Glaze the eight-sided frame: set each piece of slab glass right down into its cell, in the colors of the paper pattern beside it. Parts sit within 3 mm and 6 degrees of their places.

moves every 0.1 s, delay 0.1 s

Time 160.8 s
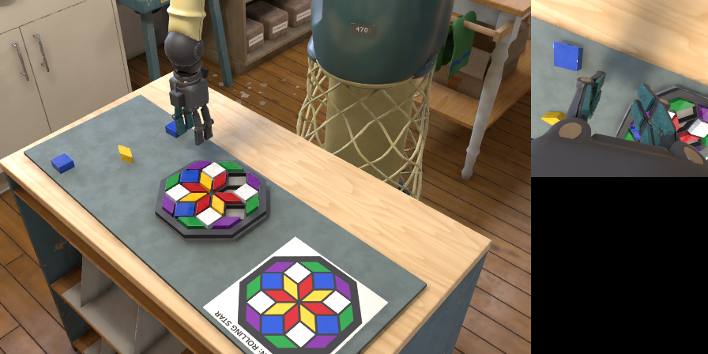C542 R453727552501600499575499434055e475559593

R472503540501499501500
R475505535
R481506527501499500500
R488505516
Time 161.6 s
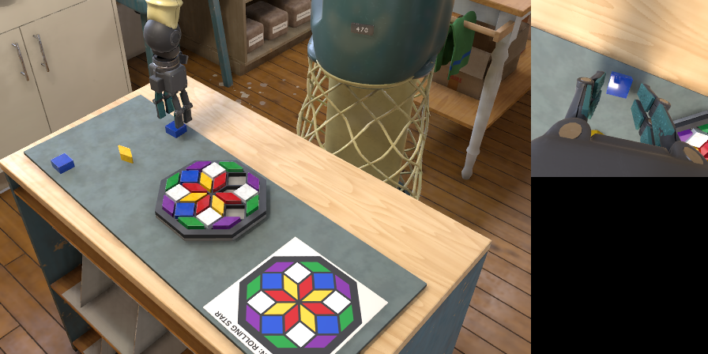C542 R439730571501600500576500435055e462560604

hold
R500508500500499500500
R501514500
R500514500
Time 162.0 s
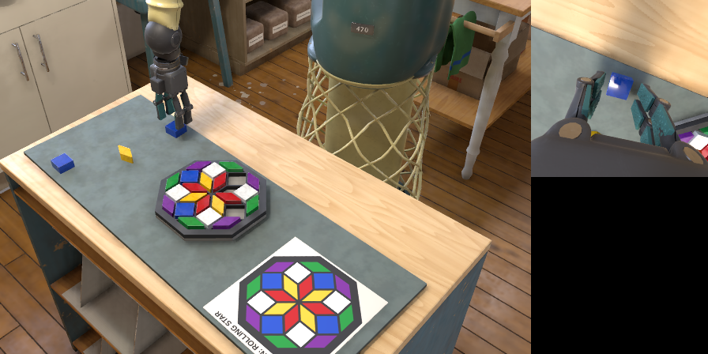C542 R439731571500600500576500435055e461560603

R500510500
R501506500
hold
R500501500
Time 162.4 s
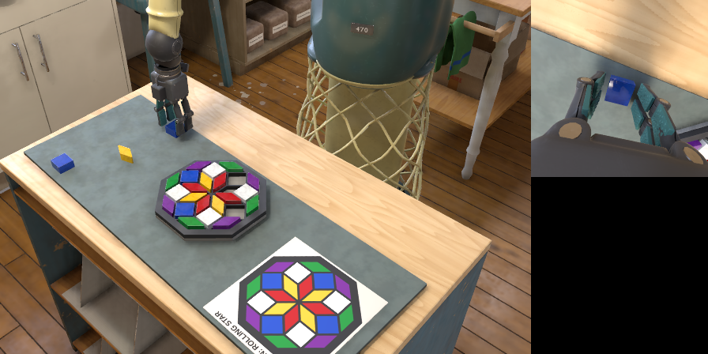C542 R439736571500600500577500436055e459564600

R500500500500499500478
hold
hold
hold
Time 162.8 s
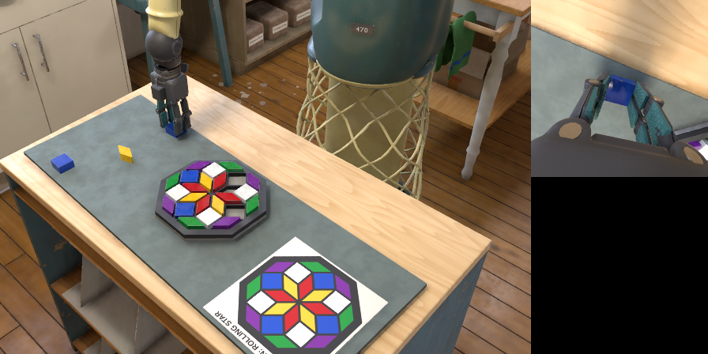C542 R439737571500600500577500436040e459564600

R500499500
R500493500
R502486499
R507479493500497500504
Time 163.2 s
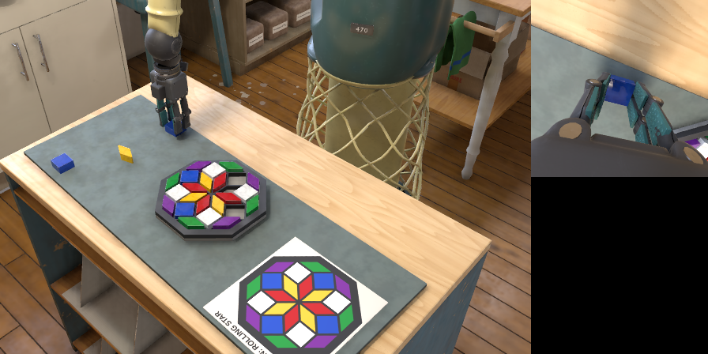C542 R439735571500600500577500436040e459563600

R512476486500493500500
R518479477500489500500
R524486470500487500500
R529492463500486500500
